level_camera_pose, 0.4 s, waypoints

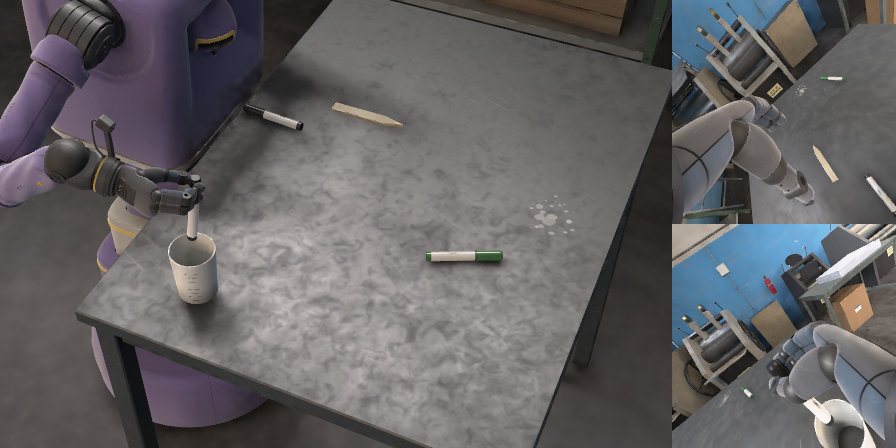R -238 1114 1182, 89 27 36, 37 3 -93, 13, tips 17 25 105, 26 53 106, 7 53 106. L -46 998 1641, 0 100 0, -91 0 42, 83, tips 17 11 104, 26 -92 107, 7 -92 107. Camera 2354, -1 71 70, 100 1 0
R441778546589527536537503407013t500500500i500500500m500500500 L488750660500600500409500542083t500500500i500500500m500500500

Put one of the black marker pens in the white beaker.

R440794546589527536537503407000t501514496i500491497m500496499 L489750660500600500409500542083
